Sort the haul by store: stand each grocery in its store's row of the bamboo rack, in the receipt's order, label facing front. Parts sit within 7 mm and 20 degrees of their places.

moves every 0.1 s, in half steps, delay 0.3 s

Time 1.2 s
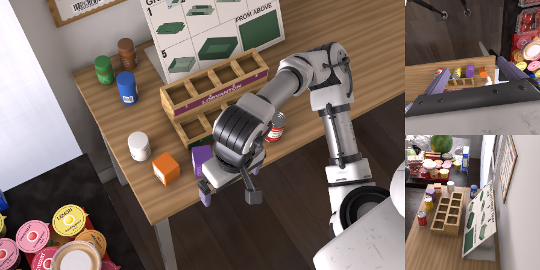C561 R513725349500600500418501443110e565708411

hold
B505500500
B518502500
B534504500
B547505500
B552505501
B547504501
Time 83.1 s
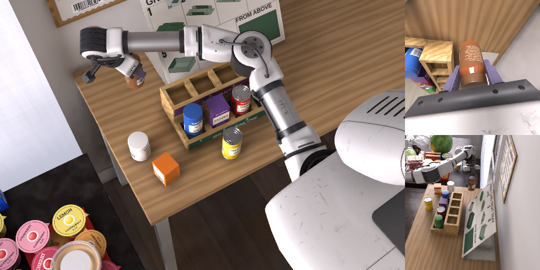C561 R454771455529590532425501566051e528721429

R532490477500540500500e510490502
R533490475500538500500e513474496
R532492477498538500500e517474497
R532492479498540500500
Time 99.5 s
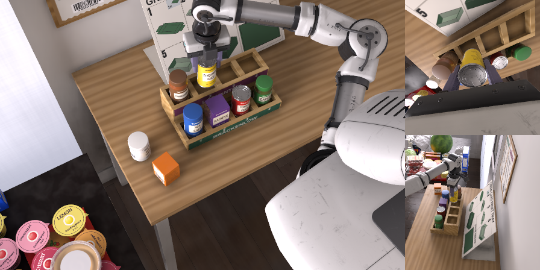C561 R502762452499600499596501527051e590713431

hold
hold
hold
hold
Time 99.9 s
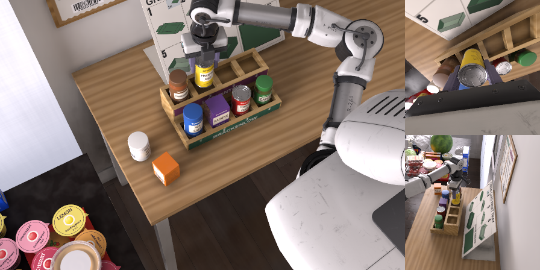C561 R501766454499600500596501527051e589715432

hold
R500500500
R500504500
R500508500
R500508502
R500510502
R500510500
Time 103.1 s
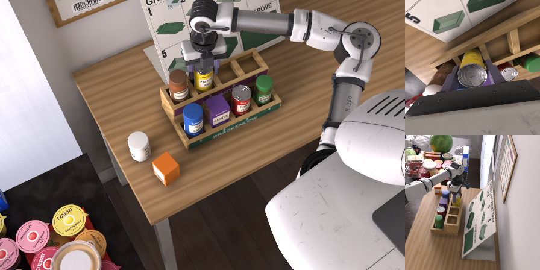C561 R501774454499600500596501527058e589718433

R500456502
R500448500
R499448496500498500500
R497456493500494500500
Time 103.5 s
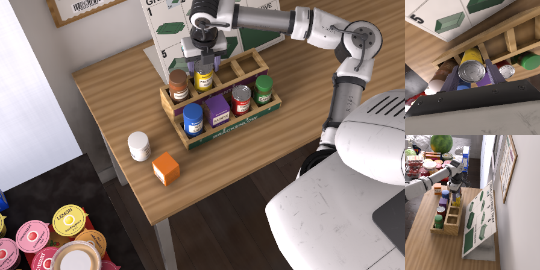C561 R501770454499600500596501526058e589717433

R493468483500486498500
R489482472500476498503
R484494461500468500500
R481500456498464500505
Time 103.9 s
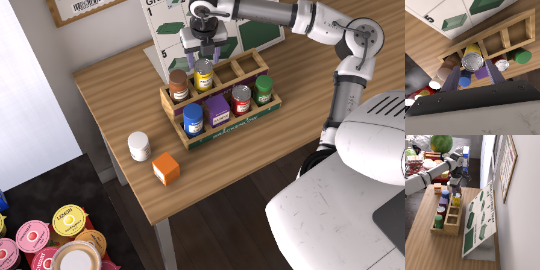C561 R501760453499600500596501529058e588712431

R481504456498462500500
R481504454500462500500
R483506457500462500500
R481504456500462500503
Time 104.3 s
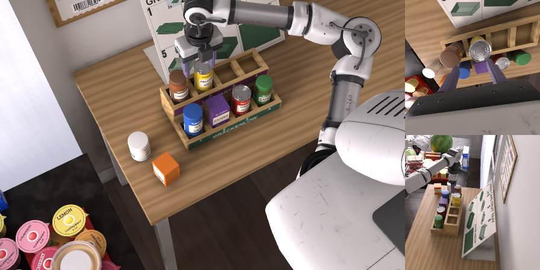C561 R497758445499600500587501550063e586712432

R481504454500462500500
R482504452500462500500
R482506452500462500500
R481504454498462500503
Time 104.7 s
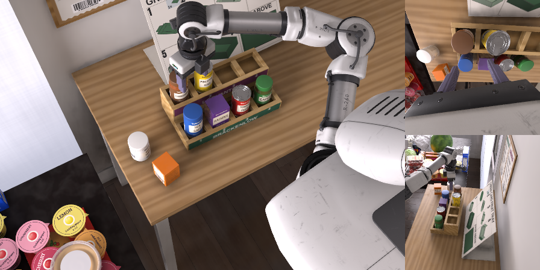C561 R494759436500600500570500572066e583713433

R483504457498462500500
R483504457500462500500
R481504458500462500500
R481504458500462500503
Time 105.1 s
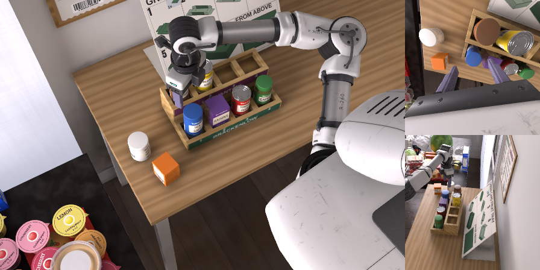C561 R490760427500600500548501588069e579715434

R481504458500462500500
R481504458500462500500
R481504458500462500500
R481508458500462500504
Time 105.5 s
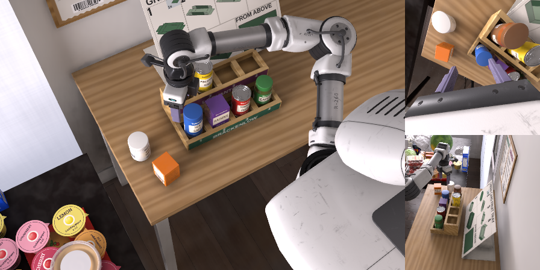C561 R486761418500600500522500597072e574716435

R483508457500462500500
R483506459498464500500
R483504459498464500500e467514504
R485506459500462502500e467518504
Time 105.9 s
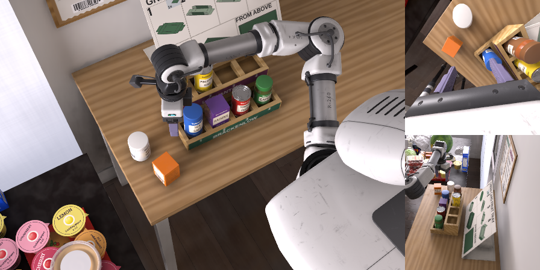C561 R482762409500600500495500600076e568717436

R486514461500464502500
R488524465500466500503
R488540474500468500500
R491552482500470500500
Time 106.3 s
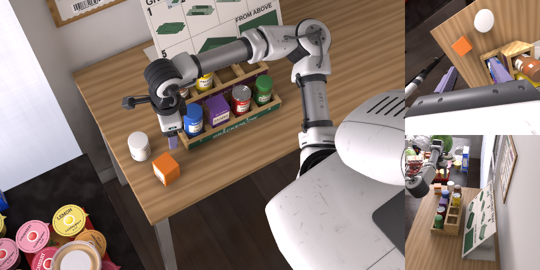C561 R479763401500600500469500595076e561720437

R494558485500472500500
R494558485500472500500
R494552487500476500500
R495544491500480500500
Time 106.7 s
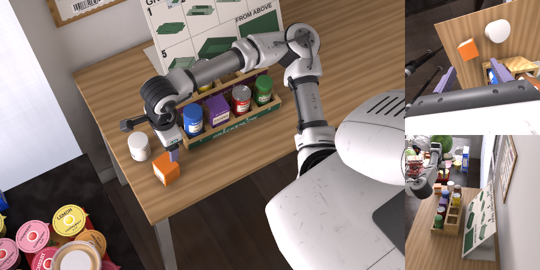C561 R476772396500600500449500586079e556725438

R497528495500488500500
R496512497500494500500
R498502500
hold
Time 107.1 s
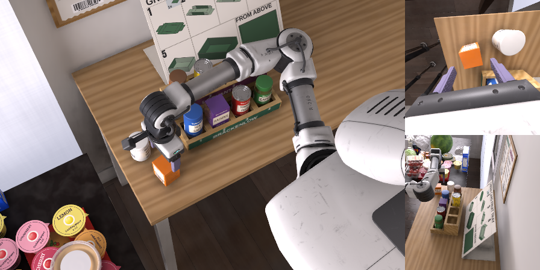C561 R475782393500600500435500576079e553731439

hold
R500500498
R500502498
R498512498
R498522498500500500497
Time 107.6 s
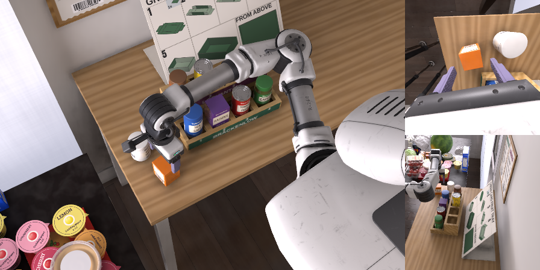C561 R475783393500600500434500575079e553732439

R498534498
R500540500
R498542500
R498540500
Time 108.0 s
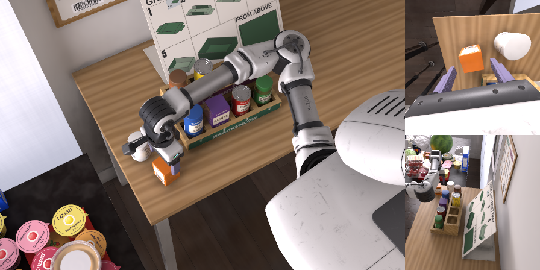C561 R475786393500600500434500575079e552733439

R498534498
R501528496
R500518498
hold
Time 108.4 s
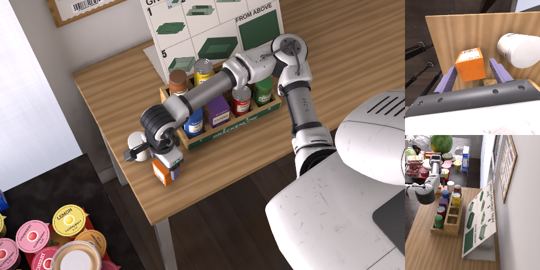C561 R474795393500600500434500575076e552737440

R498502500
hold
hold
hold
R500500500500500500496
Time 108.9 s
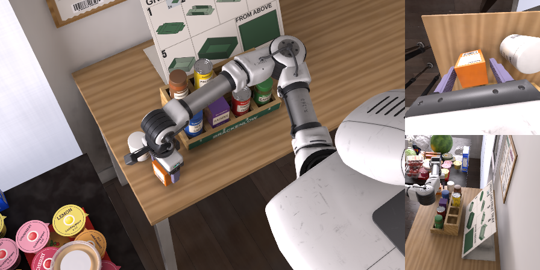C561 R474798392500600500434500575076e551738440

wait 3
R500500500500500500496
hold
R500500500500500500496
hold
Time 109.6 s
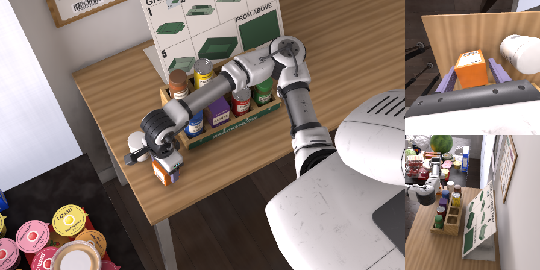C561 R474798392500600500434500575068e551739440

R500500500500500500496
hold
R500500500500500500496
hold
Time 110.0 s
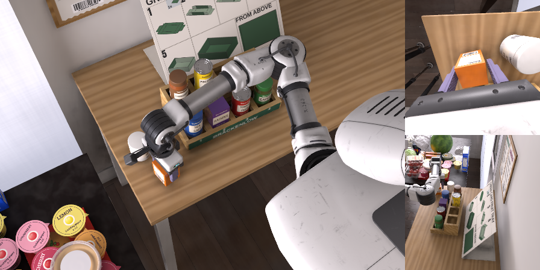C561 R474798392500600500434500575060e551739440

R500500500500500500496
hold
R500500500500500500496
hold
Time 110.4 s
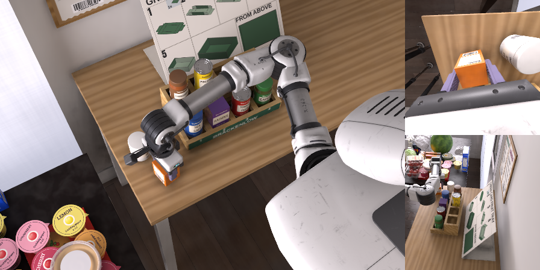C561 R474798392500600500434500575054e551739440

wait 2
R500498500
R502492500
R502476500
R502460502
R502444502500502500500
R503436505500504500500
R507432509500510500500e513474498
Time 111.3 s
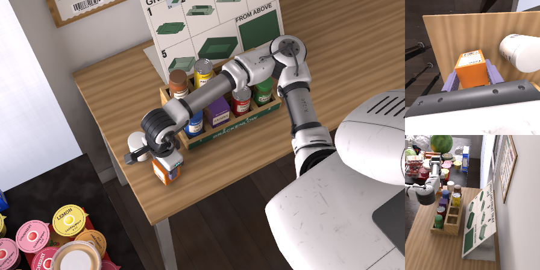C561 R474796392500600500434500575054e551738440

R512430514500516500500
R515430521500520500500
R518430523500522500500
R520432526500522500500
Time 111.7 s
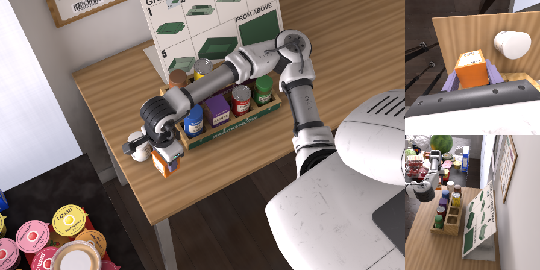C561 R475784393500600500437500577054e553732439

R520434526500524500500
R521444530500526498500
R525454533500530498500
R530468538500534500500
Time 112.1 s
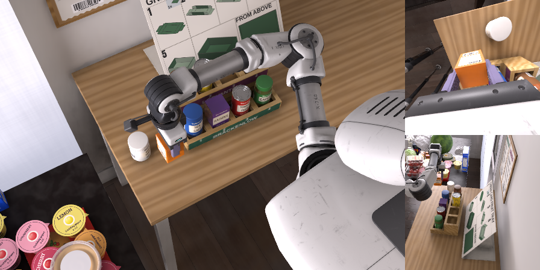C561 R479769398499600500449500586054e559725438

R533480542500538500500
R535486543500540500500
R533486542500540500500
R533484542500540500500
